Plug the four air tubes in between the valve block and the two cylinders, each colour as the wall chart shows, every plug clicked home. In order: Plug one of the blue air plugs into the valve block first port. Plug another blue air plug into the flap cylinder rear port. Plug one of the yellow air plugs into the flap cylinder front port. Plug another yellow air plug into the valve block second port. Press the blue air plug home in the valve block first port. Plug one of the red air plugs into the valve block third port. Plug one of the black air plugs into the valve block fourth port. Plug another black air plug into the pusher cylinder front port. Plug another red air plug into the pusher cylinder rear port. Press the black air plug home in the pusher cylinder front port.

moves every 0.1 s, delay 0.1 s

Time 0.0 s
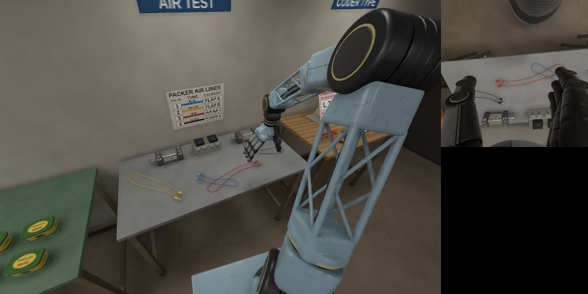C541 R555650422500600500403500474152t500408676i530590678m500590678r470590678e561515326

hold
B505500500
B517500500
B533500500
B546500500
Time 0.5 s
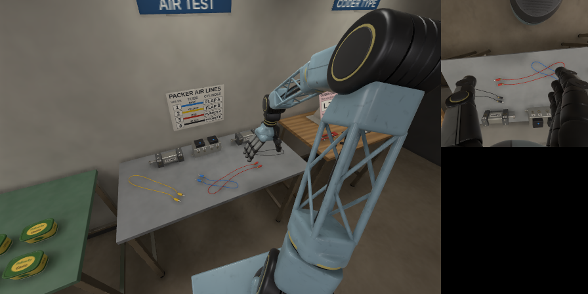C540 R555649422500600501403500474152t500408676i530590678m500590678r470590678e561515325

B553500500
B553500500
B546500500
B533500500
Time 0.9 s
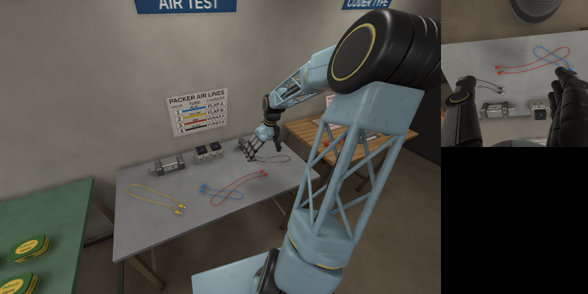C541 R555650422500600500403500474152t500408676i530590678m500590678r470590678e562515323

B517500500
hold
hold
hold
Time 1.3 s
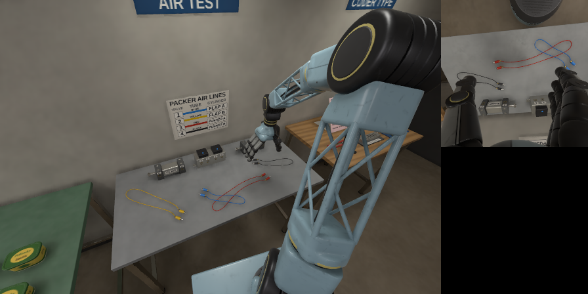C541 R555650422500600500403500475152t500408676i530590678m500590678r470590678e561515327

hold
Ri500502499r500502499
Ri500509496r500509496
Ri500517491r500517491
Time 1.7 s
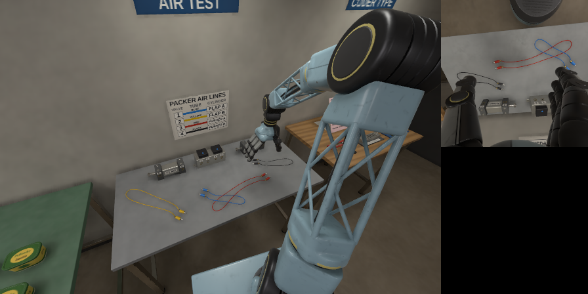C541 R555650422500600500403500474152t500408676i530591678m500590678r470591678e561515326

Ri500522488r500522488
Ri500519488r500519488
Ri500516489r500516489
Ri500512491r500512491
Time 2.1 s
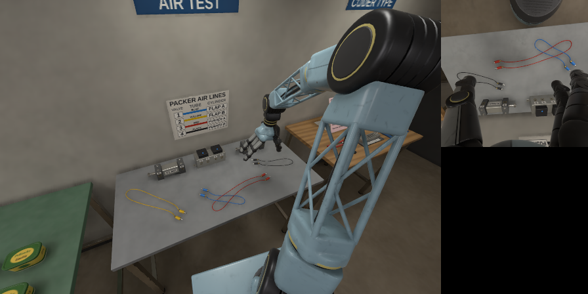C541 R555650422500600500403500474152t500407676i530615665m500590678r470615665e561515326

hold
hold
R491506498501496501500t500503500m500498500
R479514497502492502500t500506500m500494500
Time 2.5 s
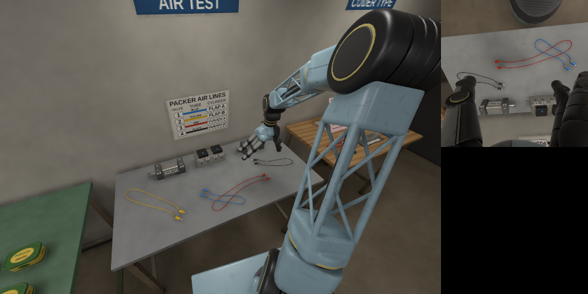C541 R555650422500600500403500474152t500407676i530623659m500590678r470623659e561515326

R466522495503488503500t500509500m500491500
R457528493504485504500t500510500m500490500
R455532492505483505500t500510499m500490499
R455532493505482505500t500508499m500490499
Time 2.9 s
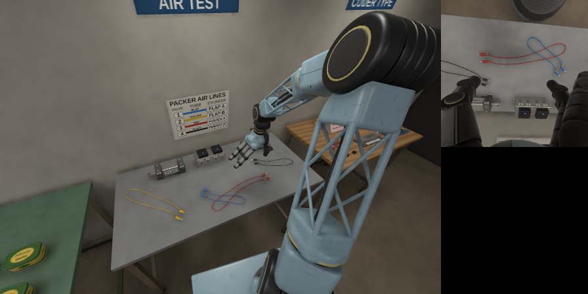C541 R540660420495600504410497456137t500419676i530623659m500578679r470623659e561516329

R455531494505482505500t500507500m500490500
R453531494505482505500t500506500m500490500
R453531493505483505500t500507500m500490500
R454531493506483505500t500508500m500489500
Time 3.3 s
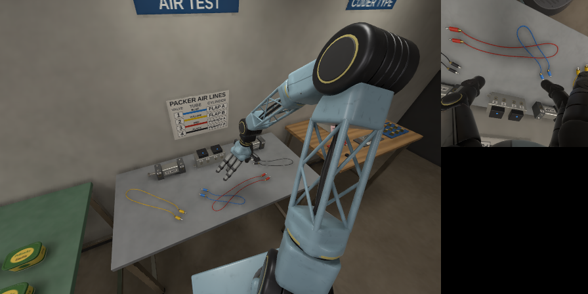C541 R520674417487599509425496434115t500427676i530623659m500565678r470623659e561521337

R454531492505482505500t500508500m500489500
R454531493505482506500t500508500m500489500
R455532492505483506500t500508500m500489500
R455531492505483505500t500509499m500489500
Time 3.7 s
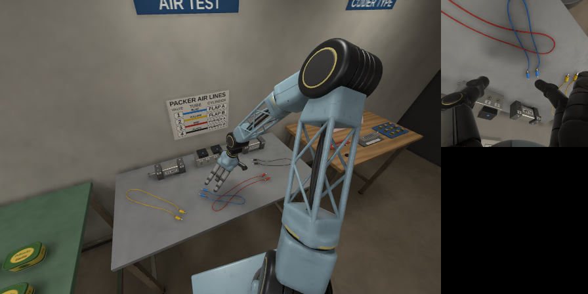C541 R500687414477597511445496416093t500436676i530623659m500552678r470623659e560528348

R459527493505485504500t500509499m500489500
R466523495504487504500t500509500m500488500
R476518496503490503500t500509500m500488500
R483513498502493503500t500510500m500488500
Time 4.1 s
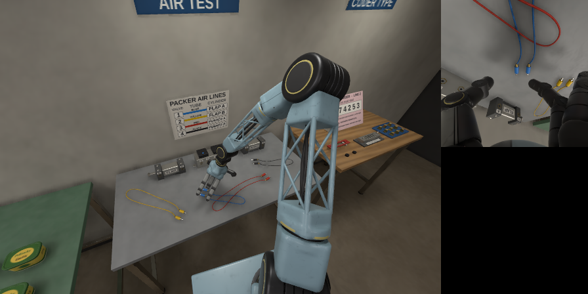C541 R484698411470595511464499407069t500446676i530623659m500538678r470623659e556537360

R490506499t500511500m500489500
Rt500512500m500495500
Rt500512500m500495500
Rt500512500
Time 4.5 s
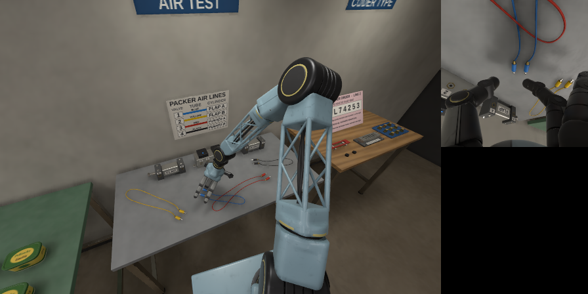C541 R480701411467594511468500405046t500458676i530623659m500527678r470623659e555540364

Rt500512500
Rt500502499m500496499
Rt500508497i500499500m500485495r500499501
R500501500t500502500i500502498m500499500r500502498
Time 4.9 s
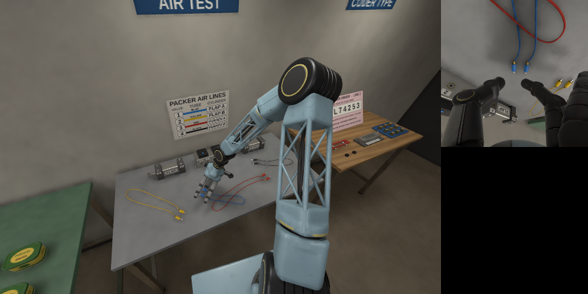C541 R480701411467594511468500405031t500468675i530623659m500522677r470623659e555540364

R497510501t500505501m500501502
R494520503t500502501
R492526504t500503501m500501501
R492526504t500504500
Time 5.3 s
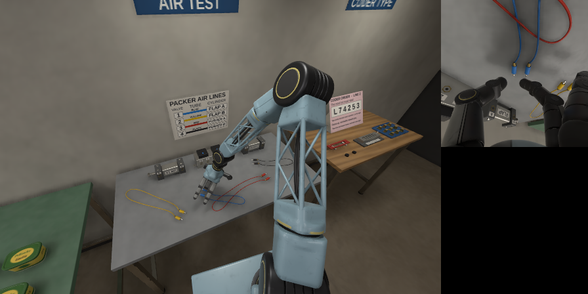C541 R478706411467594510468499405025t500473675i530622660m500520678r470622659e553543366

R493525504t500502500m500499499
R493524504t500504499i500501499m500493497r500500499
R495516502t500501500i500503497m500501500r500502498
R499506500i500503497m500500501
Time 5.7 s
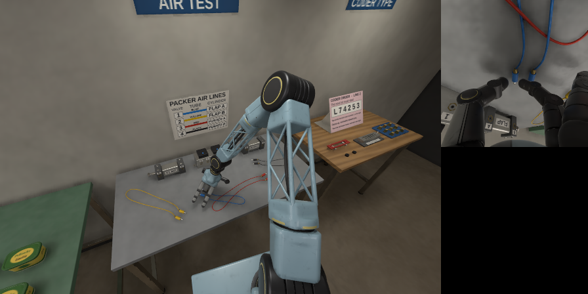C541 R475717413467594510468499405018t500476675i530621660m500517677r470620661e546551373

Rt500501500i500505496m500503501
Rr500505496
R500500501i500502498r500505496
R500502500m500501500r500503497
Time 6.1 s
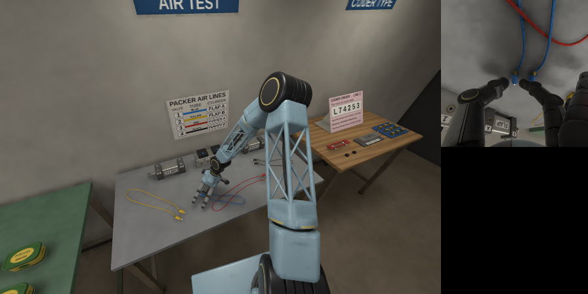C541 R475717413467594511468500405020t500477675i530625657m500520678r470623659e545551374

R500504500
R500505500r500502498
R500505500
R500505500
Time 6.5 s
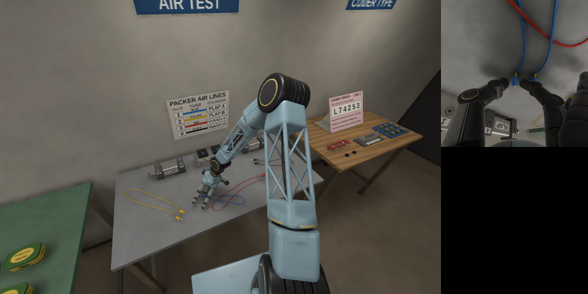C541 R475719413467594511468500405020t500477675i530624657m500520678r470622659e544552375

R499506500
hold
Rt500500501
hold
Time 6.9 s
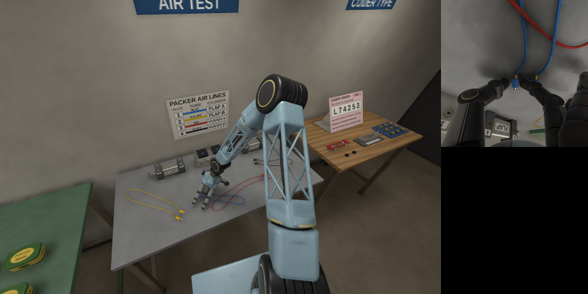C541 R475720413467594511468500405020t500477675i530624657m500520678r470623658e543553376

R500502499500499500500
hold
Rm500499500r500502498
Rt500504500m500496500
hold
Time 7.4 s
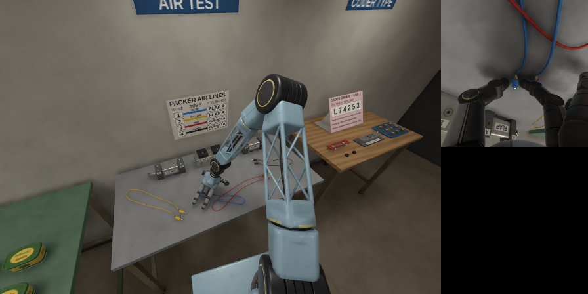C541 R475720413467594511469501405020t500478676i530624657m500520678r470623658e543553376

Rt500505500m500496500r500502498
Rt500505500m500495500
hold
Rt500505500m500495500
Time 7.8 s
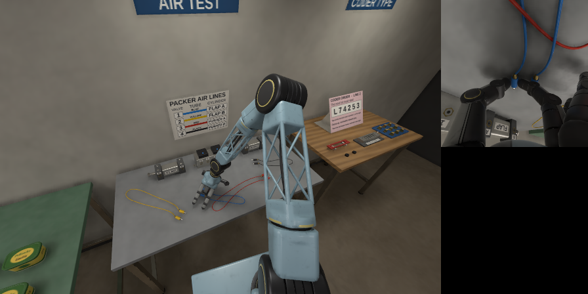C541 R475720413467594512469501405011t500481676i530624657m500515678r470622659e543553376

Rt500503499m500495498
Rt500511495i500495504m500482492r500499500
Rt500510496i500493506m500485493r500497502
Rt500506498i500492506m500492497r500498502
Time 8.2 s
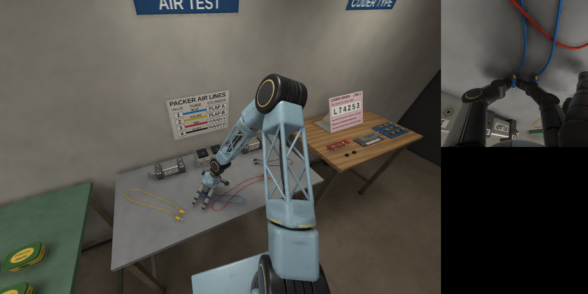C541 R475720413467594512469501405006t500483675i530622659m500512677r470619662e543553376

Rt500504499i500494505m500494498
Ri500497502r500504497
Rr500503497
hold
